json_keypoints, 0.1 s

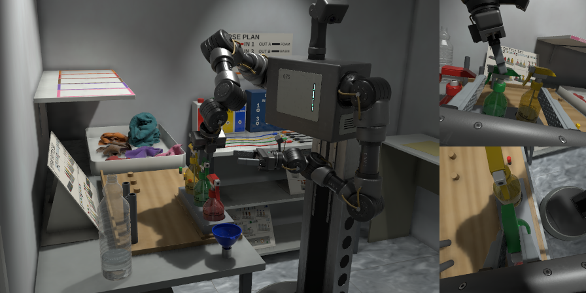R 496 -72 222, -13 -43 -89, -96 28 0, 21. L 371 -36 222, 88 -47 9, -47 -88 0, 86. Base. Camera 1287 1106 695, -56 -77 -29, -81 58 2
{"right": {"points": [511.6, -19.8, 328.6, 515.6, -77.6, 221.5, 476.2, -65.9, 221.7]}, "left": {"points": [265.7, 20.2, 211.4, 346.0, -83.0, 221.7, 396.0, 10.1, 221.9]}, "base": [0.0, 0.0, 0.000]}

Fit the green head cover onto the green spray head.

{"right": {"points": [511.6, -19.6, 327.7, 525.7, -80.4, 220.6, 466.2, -62.8, 220.8]}, "left": {"points": [265.6, 20.1, 211.5, 345.9, -83.0, 221.8, 395.9, 10.0, 221.9]}, "base": [-0.2, 0.0, 0.000]}
